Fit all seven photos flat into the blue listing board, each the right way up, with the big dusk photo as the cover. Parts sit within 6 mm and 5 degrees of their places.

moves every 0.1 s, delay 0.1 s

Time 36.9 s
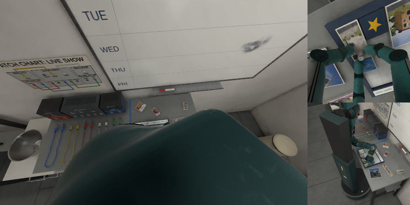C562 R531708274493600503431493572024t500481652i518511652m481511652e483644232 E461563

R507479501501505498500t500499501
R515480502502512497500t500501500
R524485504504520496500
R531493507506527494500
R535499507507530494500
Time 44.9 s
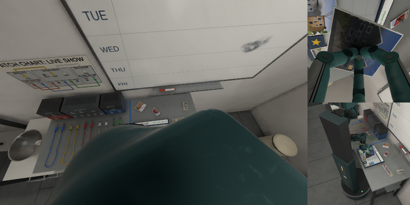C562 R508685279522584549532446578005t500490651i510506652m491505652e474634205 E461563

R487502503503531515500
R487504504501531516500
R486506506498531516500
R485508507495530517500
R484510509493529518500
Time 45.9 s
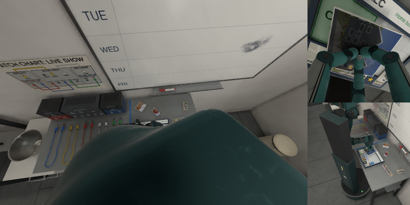C562 R486697286505600505599495510005t500490651i510506652m491505652e485642219 E461563

R478515504497511504500
R489513501500508502500
R497511499
R500507500501500500500
hold
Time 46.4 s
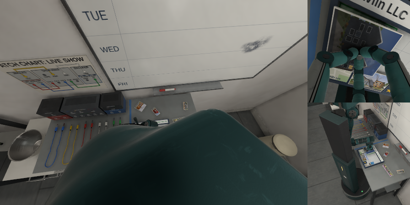C562 R478704288500600499600500498005t500490651i510506652m491505652e489643222 E461563

hold
hold
R500502500499502497500t500527481i463479464
R499504501497503495500
R498505502497502497500
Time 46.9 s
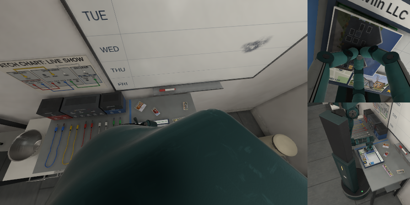C562 R478705288503600499600497496005t500490651i510506652m491505652e490643222 E461563

R499504501498501499500
R500503501
R500502501
R500501502
R500501503
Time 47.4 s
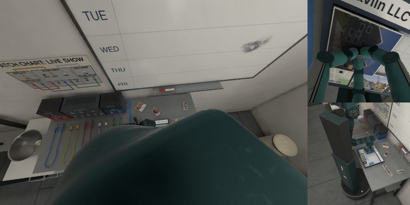C562 R478707288505600496600495495005t500490651i510506652m491505652e491643224 E461563

R499502503501500500500
R499503501502500500500
R499503500
R499502500502500500500t500527482i463480464m538479462
R498502500
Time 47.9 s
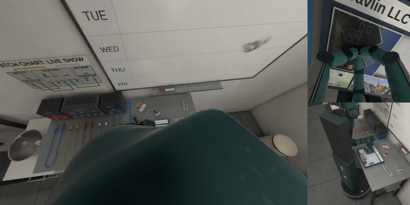C562 R477708289505600498600495495005t500490651i510506652m491505652e491643224 E461563

R498501500
R498501500
hold
hold
Rt500521487i470484475m531483473
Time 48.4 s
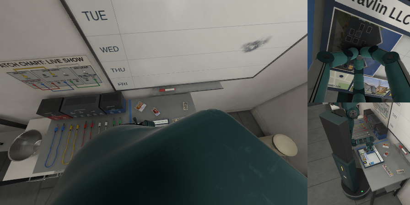C562 R477708289505600499600495495005t500490651i510506652m491505652e491643223 E461563

Rt500507496i488494493m512494493
Rt500499500i500500501m500500501
R500500500t500499500i501500500m499500500
Rt500498500i501501500m499500500
Rt500498500i501501499m499501499
Rt500494500i504502499m495503499
R500500500t500493500i506503499m492504499
Rt500495501i505503500
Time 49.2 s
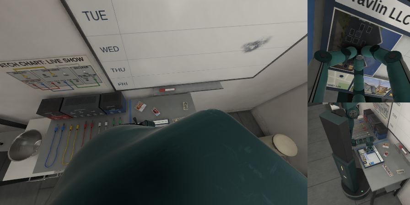C562 R477708289505600499600495495013t500486651i513508652m487507653e491643223 E461563

Rt500497501m497502500
R500498500
R500491500
R500483501500501500500
R499481502499508501500
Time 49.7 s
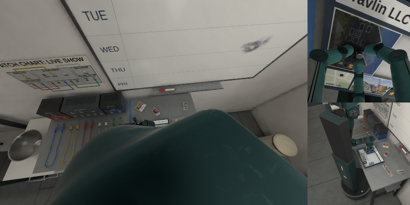C562 R477707289505600499600495495024t500480652i518510652m482511652e491643223 E461563

R498484504499517501500
R496490507499523500500
R493495509498527500500
R492497510498528500500
R493498511499529500500
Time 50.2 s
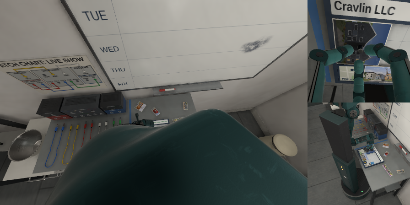C562 R475700292503600495593495464024t500480652i518510652m482510652e492643222 E461563

R493499511499529499500
R493500510498528499500
R493500509498525499500
R493500508499521499500
R494500507499516499500
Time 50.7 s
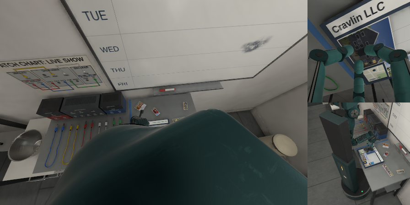C562 R471699297501600491563492423024t500480652i518510652m482510652e496643225 E461563

R495500506499511500500
R498500503500505500500
hold
R500500499
hold
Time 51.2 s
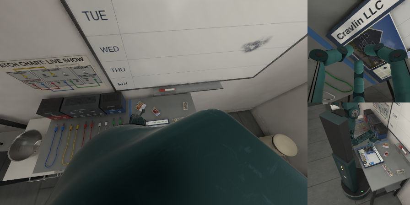C562 R469699300500599490549491413024t500480652i518510652m482510652e496644227 E461563

B499500500
B491500500
B478500500
B469500500
B471500500
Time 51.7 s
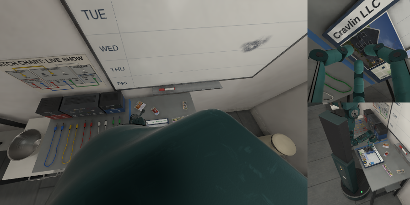C563 R470700299501599489549490413024t500480652i518510652m482510652e498644225 E461563

B483500501
hold
hold
hold
hold
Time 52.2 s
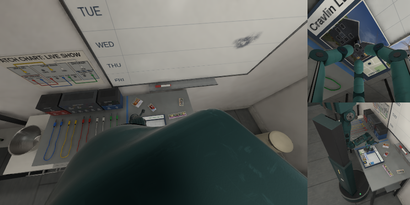C562 R469699300500600490549491413024t500480652i518510652m482510652e496644227 E461563

hold
hold
hold
hold
hold
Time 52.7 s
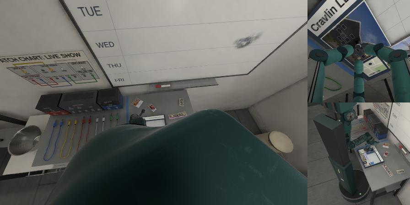C562 R469699300500600490549491413024t500480652i518510652m482510652e496644228 E461563

R500506501
R502511499
R502513498
R500513498
R499513499
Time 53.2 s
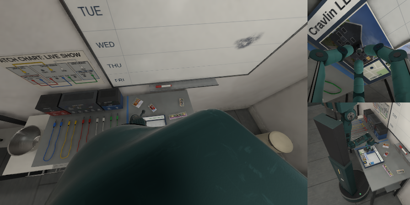C562 R469703300500599490549491413024t500480652i518510652m482510652e496644227 E461563

R499512499t500503500i499499500m502499500
R499507499t500505500i497498500m504498500
Rt500505500
R500501500t500505500i496498500m504498500
Rt500505500i496498500m504498500
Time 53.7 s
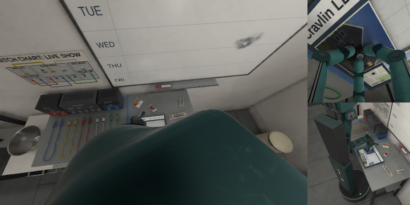C562 R469708299500599490549491413018t500484652i516509652m485509652e497644226 E461563

R501501501t500505500m504498500
R501501501t500505500i496498500m504498500
Rt500499500i496498500m504498500
Rt500506497i492495496m508495496
Rt500518489i477487484m523487483
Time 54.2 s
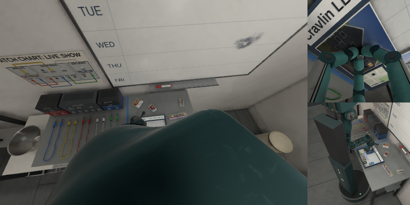C562 R469708299500599490549491413009t500490653i513507653m488507653e497644227 E461563

Rt500529480i466480469m534480468
R500499500t500530478i464479465m536479465
R499493500t500528479
R499488500500499500500t500527480
R500490500500491501500
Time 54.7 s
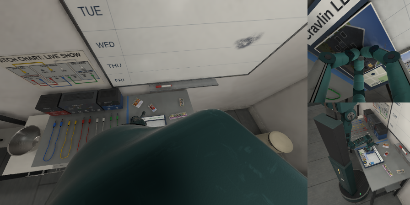C562 R469707299500599490549491413004t500493651i511506652m490506651e497644226 E461563

R500495499500482501500m535480467
R500498500501475502500
R500498500502471502500
R500499500502469502500
R500499500501469501500
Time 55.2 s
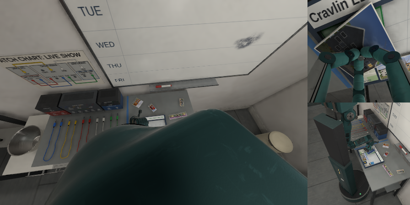C562 R469704299501600492576494435004t500493650i511506652m490506651e495644227 E461563

R500499499501469501500
R500499499501469501500
R500499500501469500500
R501499499501469500500
R500499499500469500500
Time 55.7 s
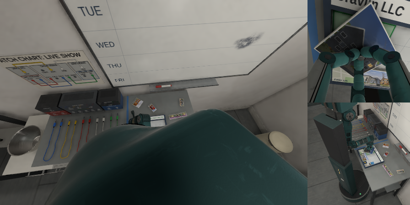C562 R469704298504600496599496487004t500493650i511506652m490506651e493645233 E461563

R500499499500470500500t500526481i464480465m536481466
R500498499500472499500
R500498499500476499500
R500499499500483499500i463480465m536481466
R500500499500489500500i463480465m536481466
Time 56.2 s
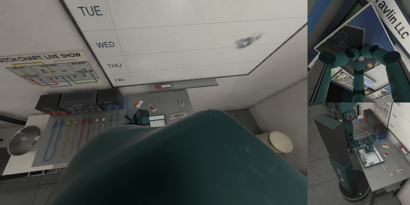C562 R470703298506600499592495539004t500493650i511506651m490506651e492645240 E461563

R500500500499494500500i463480465m536481466
Ri463480465m536481466
Rt500525482i463480465m536481466
Ri463480465m536481466
Ri463480465m536481466
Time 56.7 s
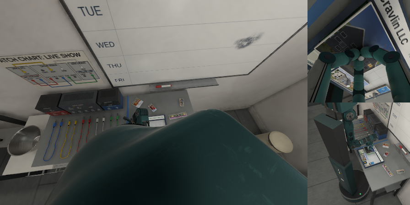C562 R470703298506600499587495549004t500493650i511506651m490506651e492646242 E461563

R500501500501499498500i463480465m536481466
R500504500501498496500i463480465m536481466
R499508500500498497500i463480465m536481466
R500510500i463480465m536481466
R500506500499500500500i463480465m536481466
